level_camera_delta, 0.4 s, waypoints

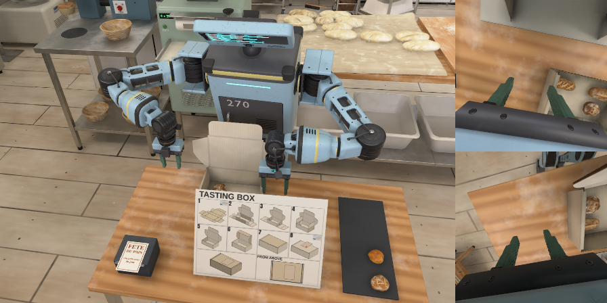R -265 1031 1155, 0 100 0, 99 0 -17, 50. L 135 1049 1014, 2 99 -12, -98 4 19, 69. Base. Camera 1164, -3 64 77, 100 4 0

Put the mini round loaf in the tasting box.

R500500500500500500501 L608502456494501498499 B500500500
